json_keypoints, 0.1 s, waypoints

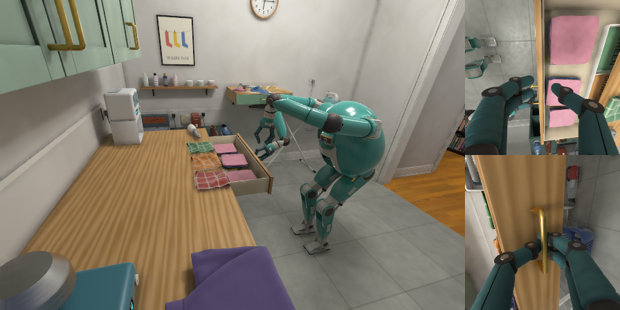R 599 -98 794, 89 0 -46, -46 0 -89, 0, tips 0 -3 143, 12 1 145, -12 1 145. L 622 64 980, 10 -9 -99, 99 -7 10, 27, tips 0 23 145, 12 -21 147, -12 -21 147. Base. Camera 1080 1082 1433, -24 -86 -44, -97 25 3
{"right": {"points": [492.1, -97.8, 848.4, 603.5, -97.9, 802.6, 594.4, -97.9, 784.8], "thumb": [0.0, -2.6, 142.5], "index": [11.5, 1.1, 145.1], "middle": [-11.5, 0.8, 145.2]}, "left": {"points": [610.6, 75.2, 1098.8, 645.5, 62.8, 982.3, 598.9, 65.8, 977.4], "thumb": [0.0, 22.6, 145.5], "index": [11.5, -21.4, 146.5], "middle": [-11.5, -21.3, 146.5]}, "base": [0.0, 0.0, 0.000]}

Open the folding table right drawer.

{"right": {"points": [488.9, -98.2, 850.1, 600.3, -98.1, 804.3, 591.1, -98.1, 786.5], "thumb": [0.0, 17.0, 130.1], "index": [11.5, -16.2, 134.4], "middle": [-11.5, -16.5, 134.5]}, "left": {"points": [609.8, 74.5, 1099.3, 644.5, 62.2, 982.7, 597.6, 65.3, 977.9], "thumb": [0.0, 22.5, 145.7], "index": [11.5, -21.7, 146.5], "middle": [-11.5, -21.4, 146.4]}, "base": [-0.6, 0.0, 0.000]}
